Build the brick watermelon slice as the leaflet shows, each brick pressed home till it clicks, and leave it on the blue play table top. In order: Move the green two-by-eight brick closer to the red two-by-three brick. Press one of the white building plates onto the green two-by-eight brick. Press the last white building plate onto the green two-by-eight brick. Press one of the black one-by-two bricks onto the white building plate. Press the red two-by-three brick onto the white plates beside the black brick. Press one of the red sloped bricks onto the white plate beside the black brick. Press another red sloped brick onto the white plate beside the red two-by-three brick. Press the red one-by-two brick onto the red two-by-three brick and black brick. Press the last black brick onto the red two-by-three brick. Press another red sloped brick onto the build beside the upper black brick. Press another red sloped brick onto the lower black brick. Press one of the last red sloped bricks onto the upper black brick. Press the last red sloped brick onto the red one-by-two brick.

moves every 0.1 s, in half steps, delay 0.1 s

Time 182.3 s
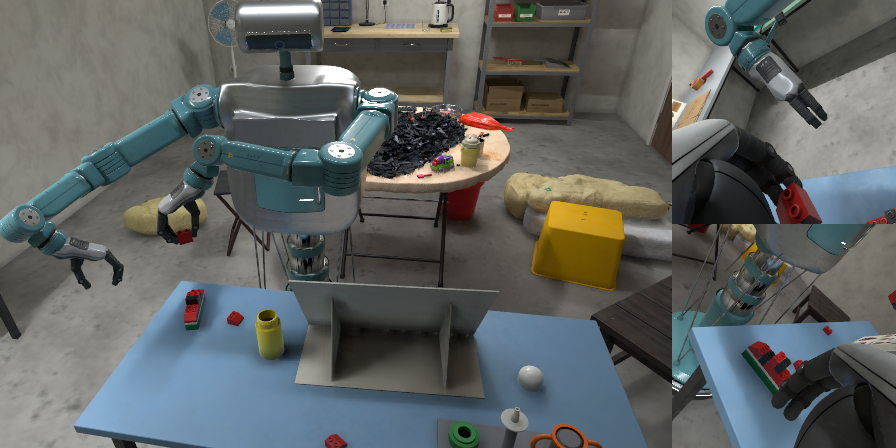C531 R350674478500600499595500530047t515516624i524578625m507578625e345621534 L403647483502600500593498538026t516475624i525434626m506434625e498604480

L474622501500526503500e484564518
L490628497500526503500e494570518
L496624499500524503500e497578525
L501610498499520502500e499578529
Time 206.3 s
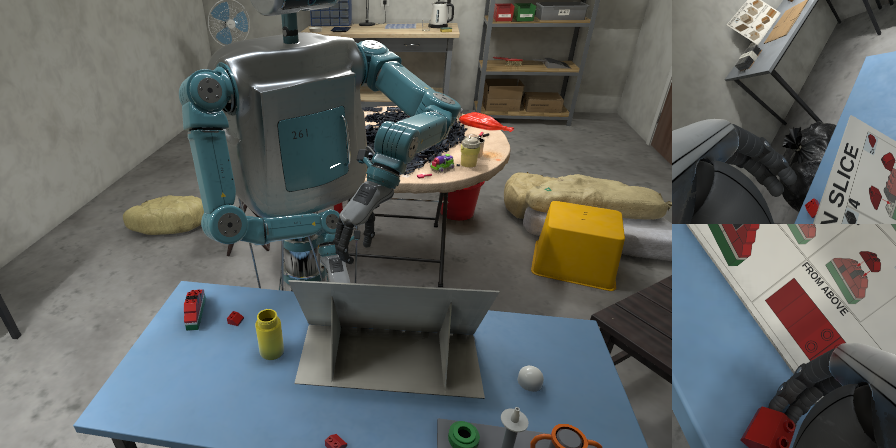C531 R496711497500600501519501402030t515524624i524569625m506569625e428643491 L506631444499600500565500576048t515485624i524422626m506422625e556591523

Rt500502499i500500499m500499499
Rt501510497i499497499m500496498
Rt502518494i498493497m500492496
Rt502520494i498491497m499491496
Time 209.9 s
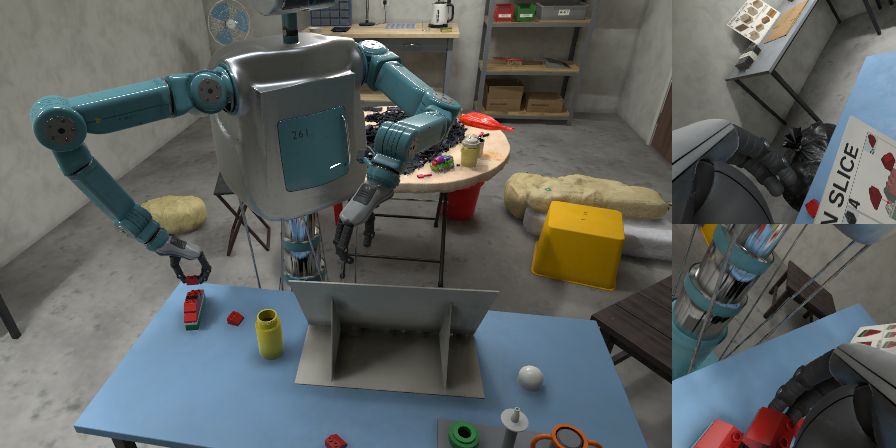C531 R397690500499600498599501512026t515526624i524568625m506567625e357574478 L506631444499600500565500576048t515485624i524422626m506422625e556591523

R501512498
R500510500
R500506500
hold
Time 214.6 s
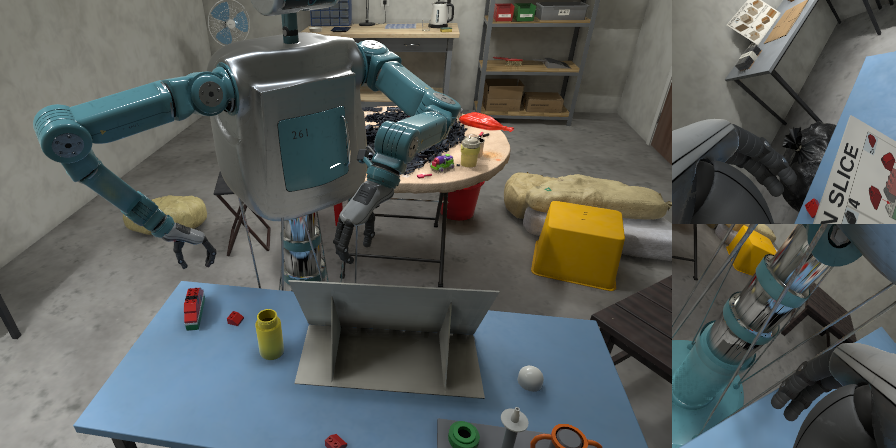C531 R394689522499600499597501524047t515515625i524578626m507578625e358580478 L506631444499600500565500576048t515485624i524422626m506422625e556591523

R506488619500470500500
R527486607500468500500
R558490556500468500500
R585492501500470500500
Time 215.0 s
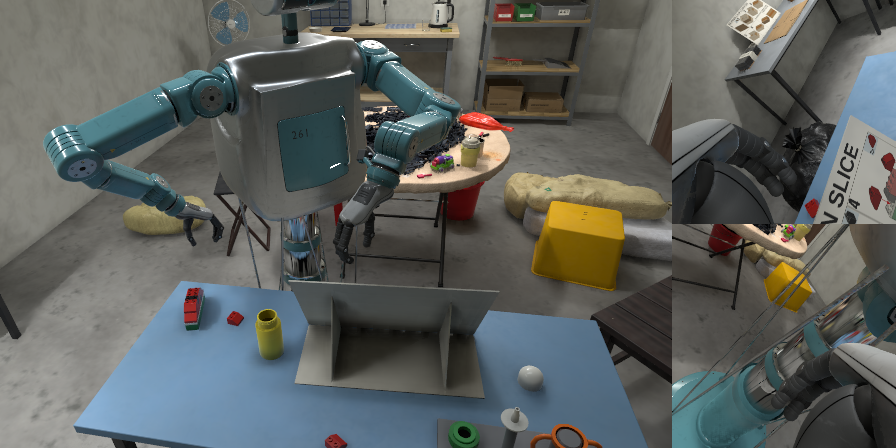C531 R396687547500600499590501544047t515515625i524578626m507578625e359593481 L506631444499600500565500576048t515485624i524422626m506422625e556591523

R592496464500470500500
R583498446502470501500
R575500436503472500500
R569500431501474498500
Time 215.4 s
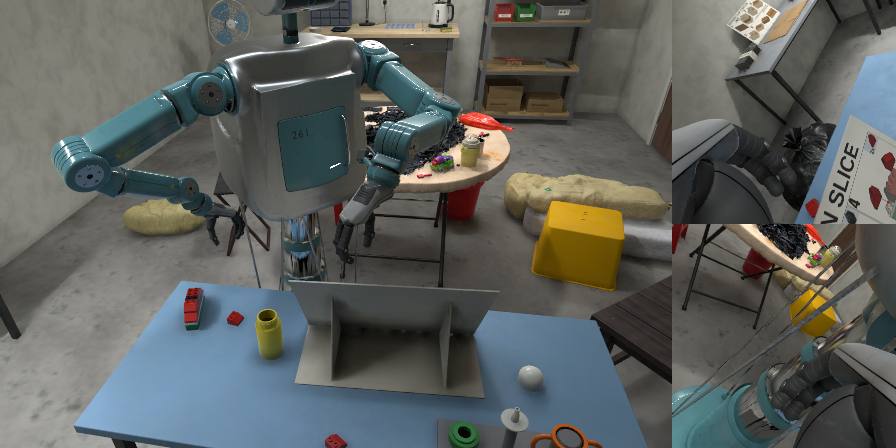C531 R414686542499600499578501563047t515515625i524578626m507578625e363596477 L506631444500600500565500576048t515485624i524422626m506422625e556591523

R565502429500474500500e550502447
R563504422500474500500e554496445
R557506416500474500500e562486441
R549508414500474500500e563480446
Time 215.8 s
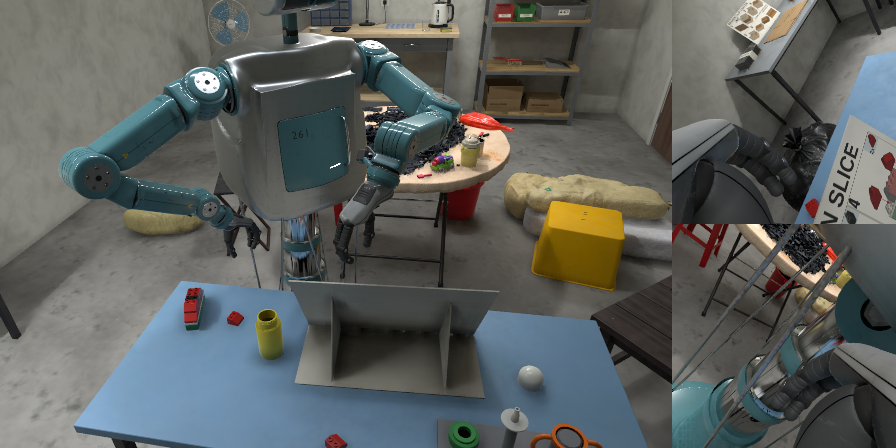C531 R428686527501600500564500577047t515515625i524578626m507578625e373596465 L506631444500600500565500576048t515485624i524422626m506422625e556591523

R531510419502476501500e560470450
R514512422500480503500e560464454
R502516421499482502500e539468469
R485522421499482502500e498484496
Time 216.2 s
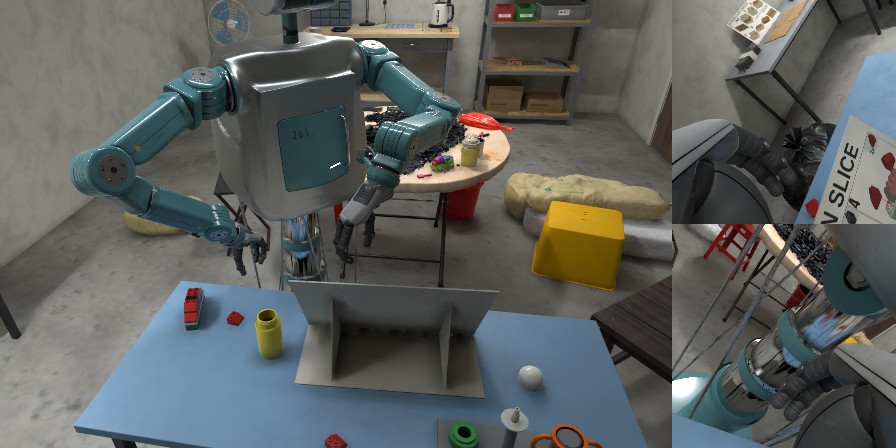C531 R435688509500600500549500587047t515515625i524578626m507578625e386590454 L506631444500600500565500576048t515485624i524422626m506422625e556591523

R470526425500482500500e467502518
R463528427501484498500e460512525
R462532429501486498500e471514521
R472528446500490500500e485518514
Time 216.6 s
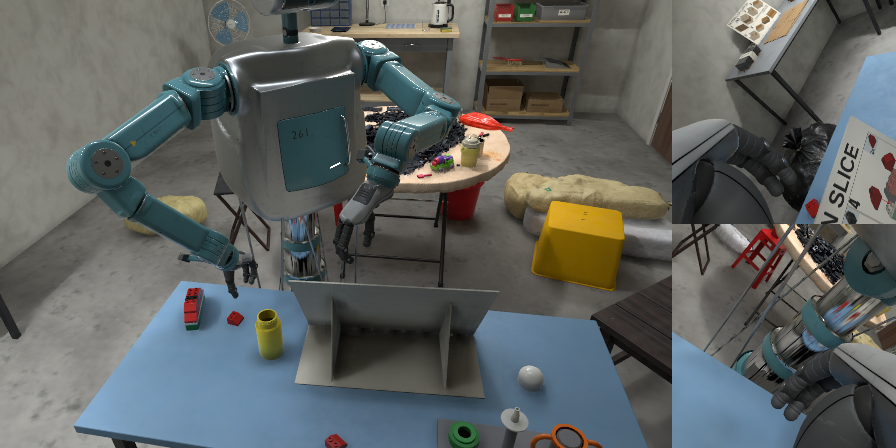C531 R430693492500600500538500592047t515515625i524578626m507578625e383589456 L505631444499600500565500576048t515485624i524422626m506422625e556591523

R485522472e497516508
R494516491e500510503
hold
hold
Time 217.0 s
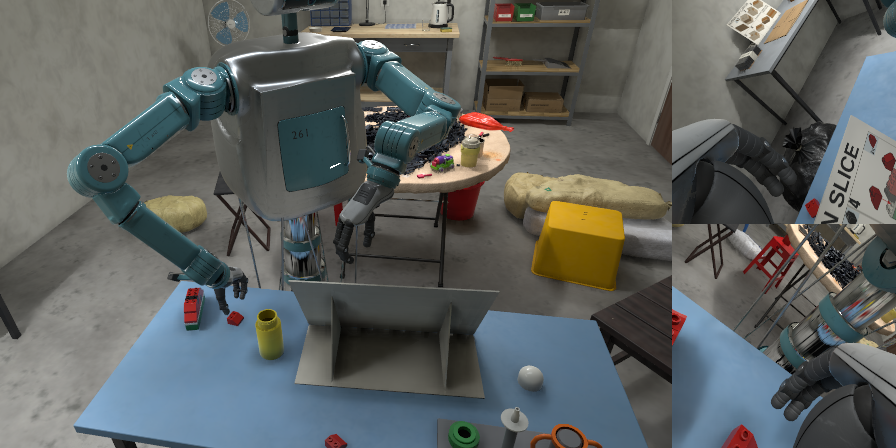C531 R426698485500600500534500594047t515515625i524578626m507578625e381592458 L506631444499600500565500576048t515485624i524422626m506422625e556590523

hold
R500502500
R497510500
R496520499
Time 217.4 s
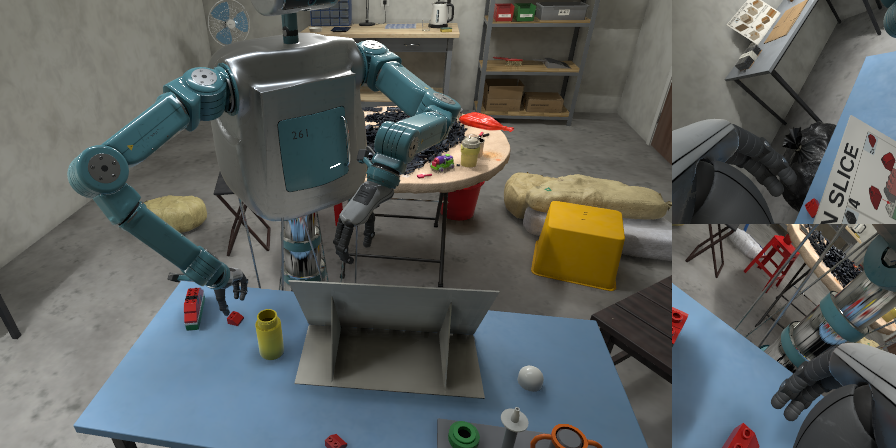C531 R426699485500600500534500594047t515515625i524578626m507578625e381593458 L506631444499600500565500576048t515485624i524422626m506422625e556591523

R496534499e507526505
R497542500500498500500e511534505
R499540502
R500532500
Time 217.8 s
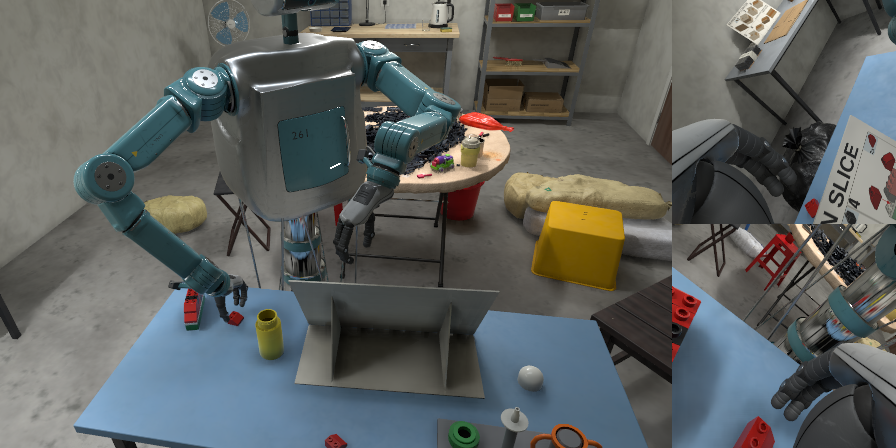C531 R425705485500600500533500594047t515515625i524578626m507578625e383598459 L506631444499600500565500576048t515485624i524422626m506422625e556591523

R500520500
R498510499
hold
R500502500
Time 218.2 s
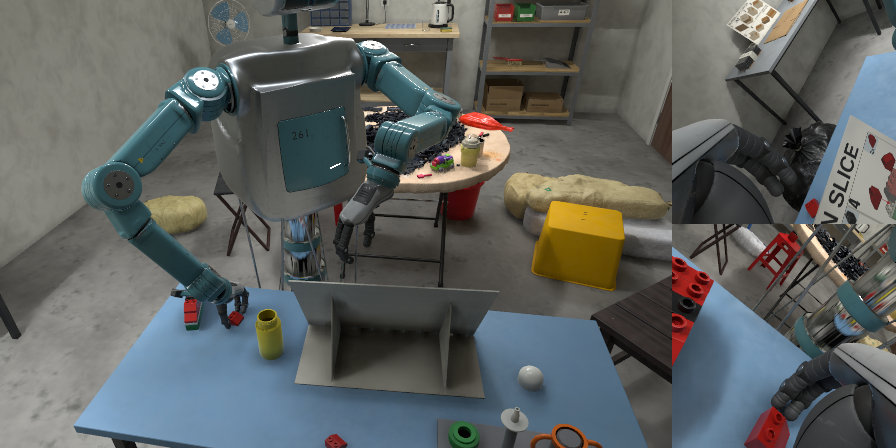C531 R425710485500600500533500594047t515515625i524578626m507578625e385601459 L506631444499600500565500576048t515485624i524422626m506422625e556591523

Rt500503500i500497500m500497500
Rt500509500i500491500m500491500
Rt500513500i500487500m500488500
Rt500512500i500487500m500487500
Ri500494500m500494500
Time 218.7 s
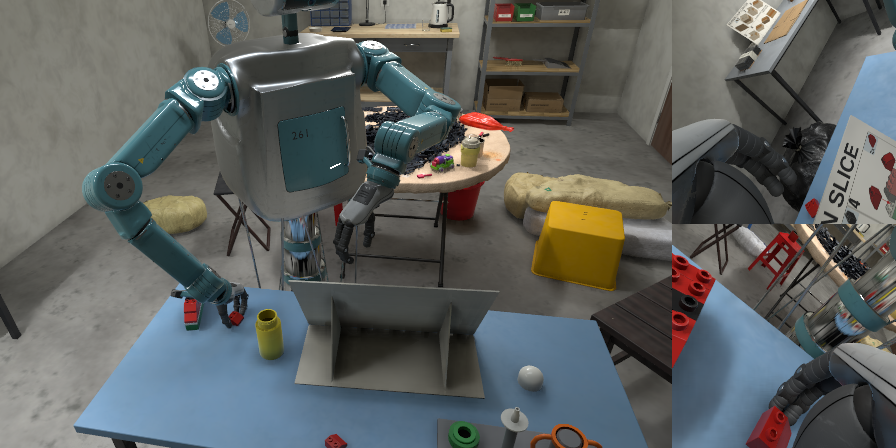C531 R425711485500600500533500594032t515523625i524570626m507570626e385601459 L506631444499600500565500576048t515485624i524422626m506422625e556591523

Rt500505499i499497499m500498499
Rt501514496i499495498m499496497
Rt502522493i498491497m499492496
Rt502522493i499489497m499490496
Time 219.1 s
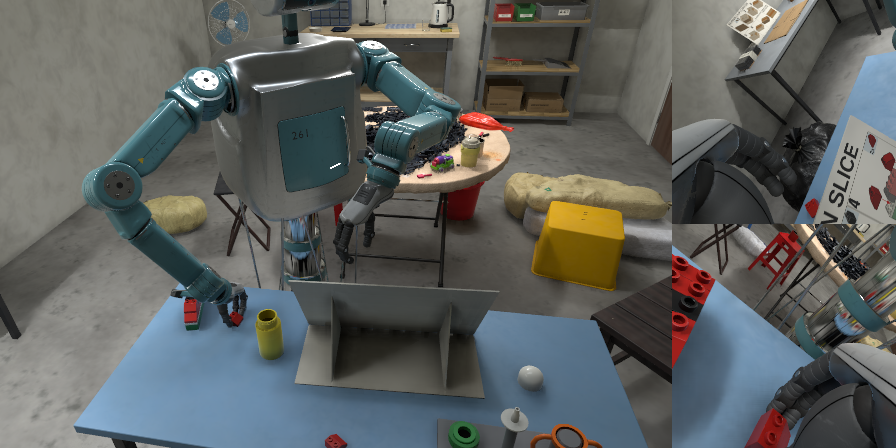C531 R425710485500600500533500594027t515525625i524567626m506567626e385601459 L506631444499600500565500576048t515485624i524422626m506422625e556591523

Rt502523493i499487496m500488496
Rt502522493
hold
hold
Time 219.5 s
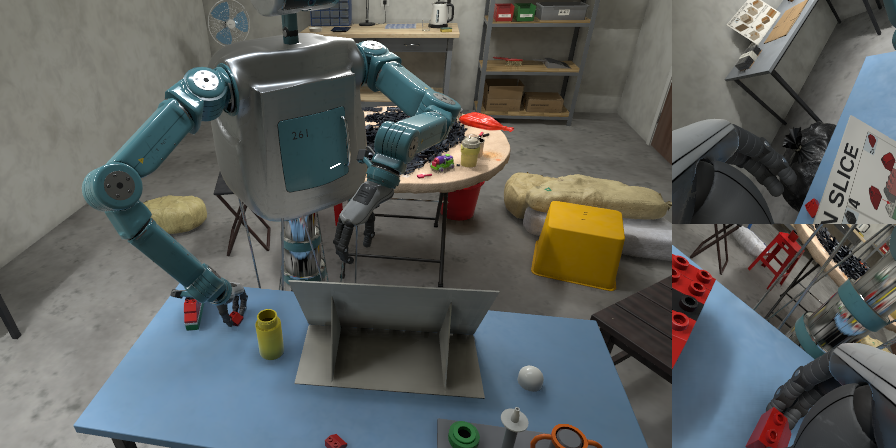C531 R425711485500600500533500594026t515526625i525567626m507567625e385601459 L506631444499600500565500576048t515485624i524422626m506422625e556591523

R500484500 L500490500
R500464500 L500478500
R498434499 L500458500
R497410498 L498440499
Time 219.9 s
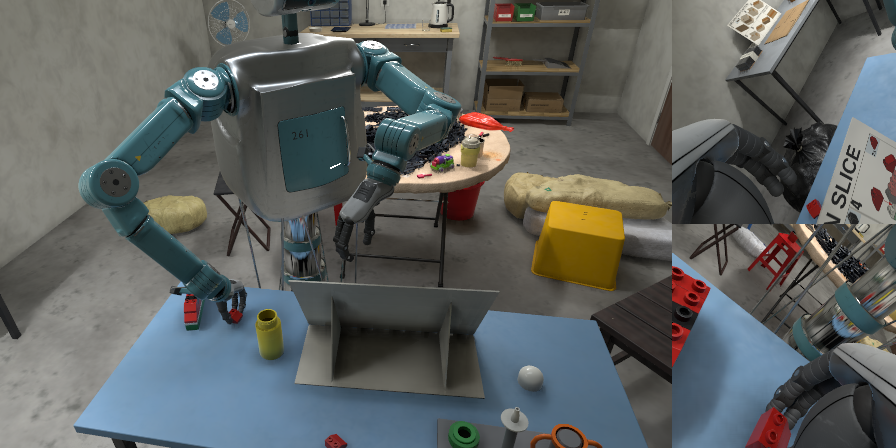C531 R425707485500600500533500594026t515526625i525566626m507567625e383599459 L506629444499600500565500576048t515485624i524422626m506422625e556590523

R498404499 L498436499
R500414500500500500500 L498446499
R500440500 L500462500
R502466501 L500478500
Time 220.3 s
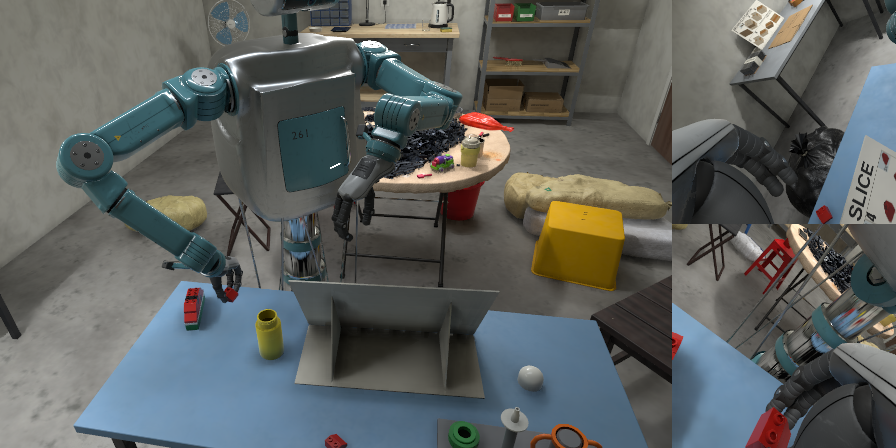C531 R425688484500600499533500594026t515526625i525566626m507567625e373587463 L505616443500600500565500576048t515485624i524422626m506422625e556583522

R503486500 L500492500
L500498500498500499500
hold
hold
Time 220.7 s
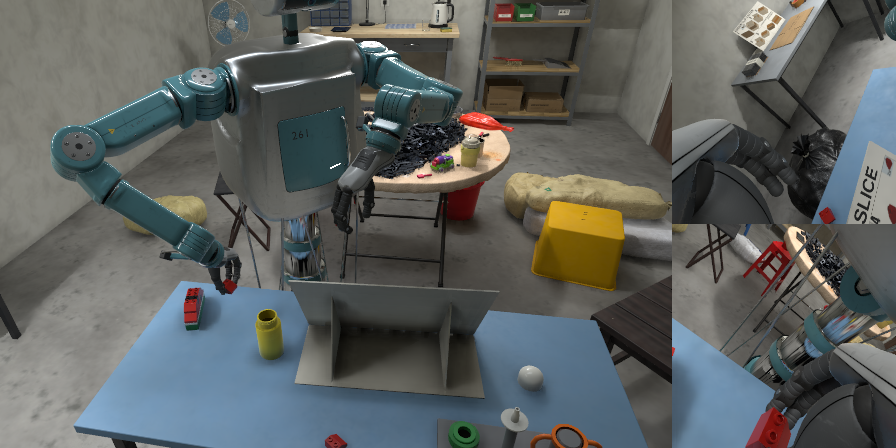C531 R425683484500600499533500594026t515526625i525566626m507567625e371585464 L505614444500600500565500576048t515485624i524422626m506422625e556582521

hold
R500510503e498512503 L502510501e498522499
R500526503e493536507 L503528500e495554497
R500542500e489554512 L501544498502500501500e492576494
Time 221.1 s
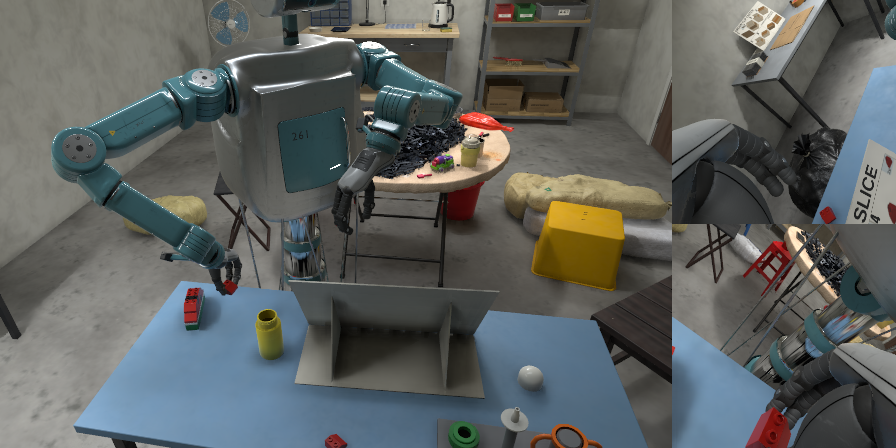C531 R425685485500600500533500594026t515526625i525566626m507567625e371586464 L506615444500600500565500576048t515485624i524422626m506422625e556583521

R498550499e490560510 L500552500e490582493
R498554499e494558508 L500554500e492580494
R500550500e497556505 L500550500e492574494
R500540500t503523493e494548505 L500538500e493564493
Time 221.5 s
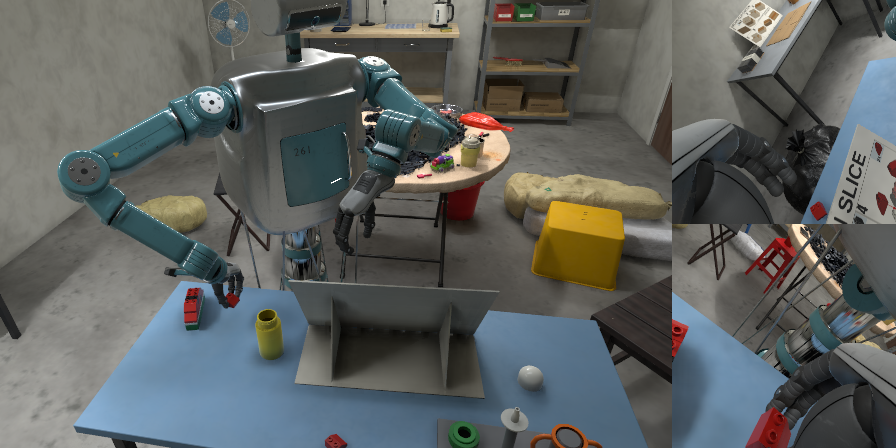C531 R425696485500600500533500594026t515526625i525566626m507567625e369598466 L506627444499600500565500576048t515485624i524422626m506422625e554601520

R500524500e493534507 L499522502e493550493
Re494516505 L499506502498500499500e493526495
hold
R500500500
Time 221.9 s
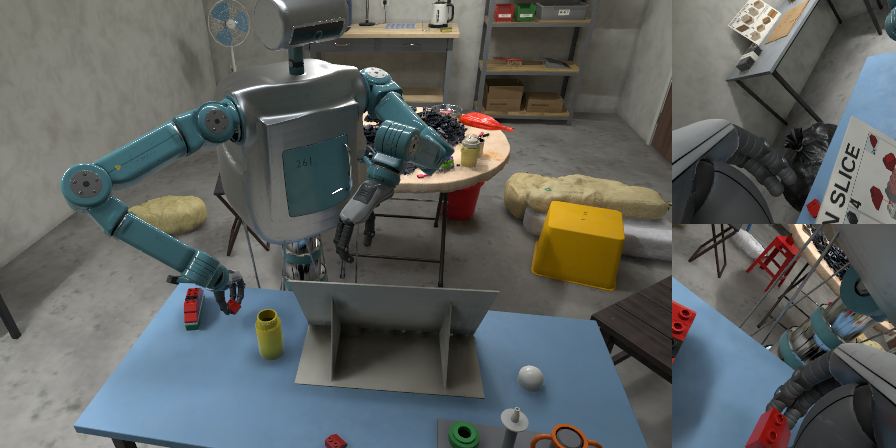C531 R425700485500600500533500594026t516526625i525566626m507567625e367606467 L506630444500600500565501576048t515485624i524422626m506422625e552611519

L500504500
hold
R497496500500504500500
R493484503500510500500
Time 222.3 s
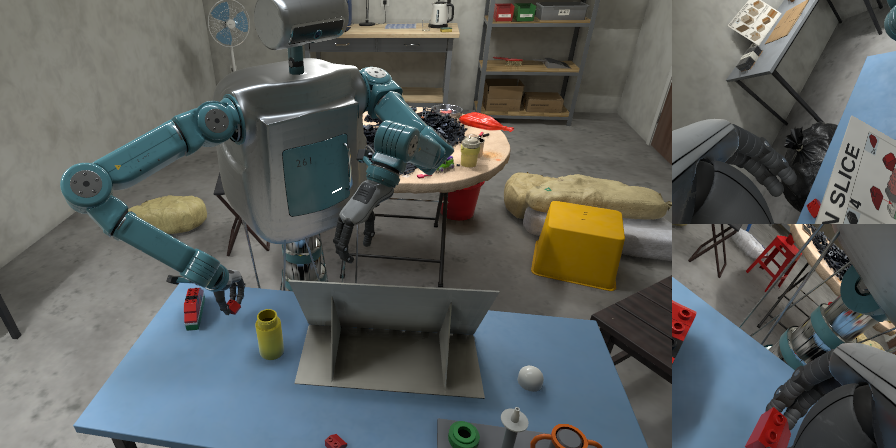C531 R425700485500600500533500594026t516526625i525566626m507567625e368606467 L506630444500600500565500576048t515485624i524422626m506422625e552611519

R488470504500522500500
R480454503502540501500
R473446503502552501500
R469446505502558501500
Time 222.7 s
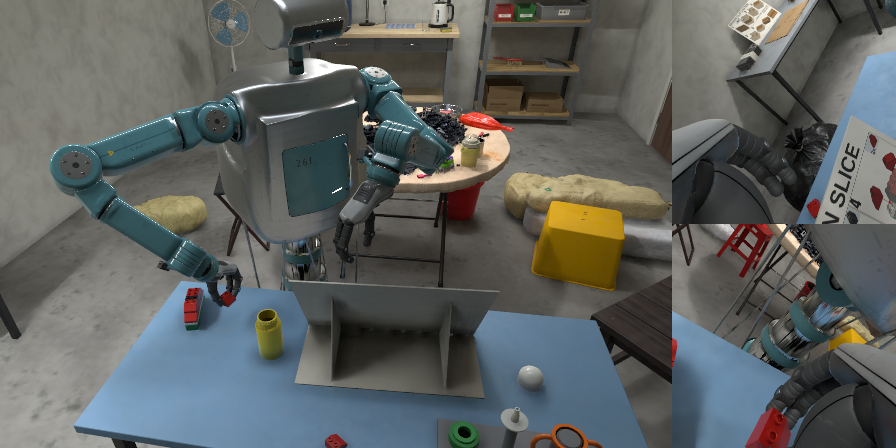C531 R421692485499600500553500585026t516526625i525566626m507567625e363597470 L506631444500600500565500576048t515485624i524422626m506422625e552611519

R464452506502560501500
R455462508500560500500
R448476507500560500500
R441492507501560498500
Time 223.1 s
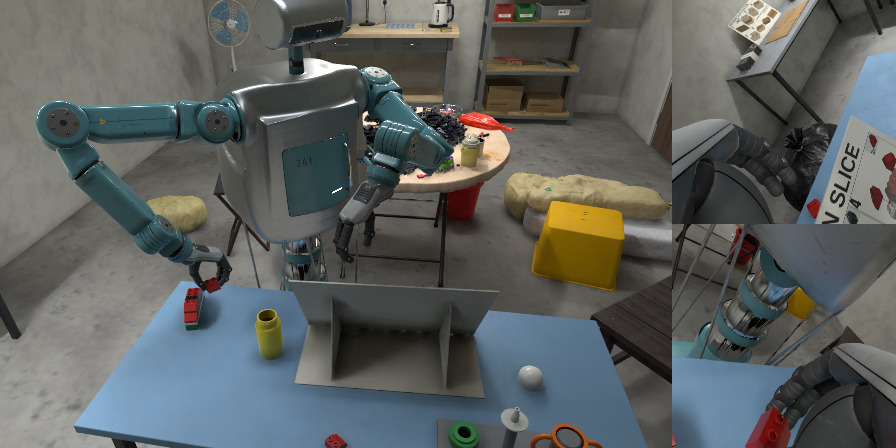C531 R413683487499600501585501553026t516526625i525566626m507567625e359576479 L506631444500600500565501576048t515485624i524422626m506422625e552611519

R438506508503558500500e465488583
R441518507502550501500e465510588
R451524510501538498500e472522574
R474524509501520498500e485522538
